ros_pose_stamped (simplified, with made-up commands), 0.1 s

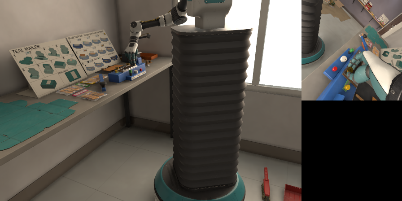R 337 -451 865, 0 0 -100, 43 90 0, 14, tips 15 33 124, 24 63 125, 6 61 124, -10 43 56, -22 42 51. Base. Camera 397 1229 1277, -9 -92 -38, -99 12 -5
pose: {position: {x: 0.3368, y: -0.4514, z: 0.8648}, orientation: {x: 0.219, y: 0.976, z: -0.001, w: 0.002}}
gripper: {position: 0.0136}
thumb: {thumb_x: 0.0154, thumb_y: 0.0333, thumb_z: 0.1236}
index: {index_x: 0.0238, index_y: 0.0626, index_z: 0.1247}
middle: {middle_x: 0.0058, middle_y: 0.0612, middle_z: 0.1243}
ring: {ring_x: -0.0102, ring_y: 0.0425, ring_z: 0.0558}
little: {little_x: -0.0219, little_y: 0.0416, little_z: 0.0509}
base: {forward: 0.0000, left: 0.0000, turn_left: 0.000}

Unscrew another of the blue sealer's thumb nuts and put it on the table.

pose: {position: {x: 0.3364, y: -0.4505, z: 0.8651}, orientation: {x: -0.010, y: 1.000, z: 0.000, w: 0.002}}
gripper: {position: 0.0000}
thumb: {thumb_x: 0.0154, thumb_y: 0.0403, thumb_z: 0.1216}
index: {index_x: 0.0228, index_y: 0.0586, index_z: 0.1237}
middle: {middle_x: 0.0058, middle_y: 0.0582, middle_z: 0.1233}
ring: {ring_x: -0.0107, ring_y: 0.0421, ring_z: 0.0561}
little: {little_x: -0.0214, little_y: 0.0412, little_z: 0.0515}
base: {forward: -0.0001, left: 0.0000, turn_left: 0.000}
